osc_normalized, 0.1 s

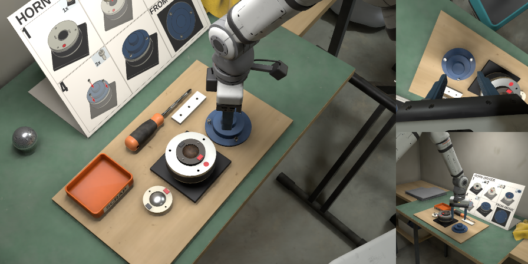R 544 148 87, 0 0 -100, -86 51 0, 64. Camera 1 494 1014, 48 -24 -84, -45 -89 1

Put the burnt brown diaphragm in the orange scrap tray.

[-0.059, 0.122, 0.024, 0.001, -0.001, 0.278, -0.26]
